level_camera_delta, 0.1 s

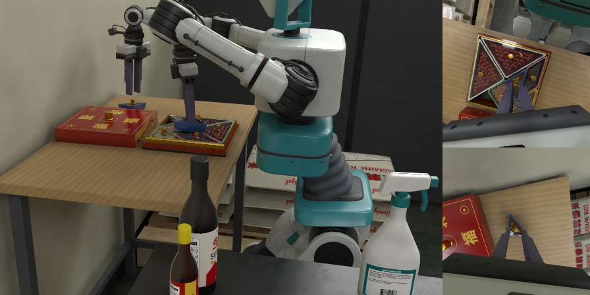R -296 482 1808, -5 100 3, 51 0 86, 32. L -77 476 1504, 9 100 2, 21 0 -98, 14. Base. Camera 562, 1 36 93, 100 -3 0

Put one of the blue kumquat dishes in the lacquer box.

R500500500 L500501500500500500487
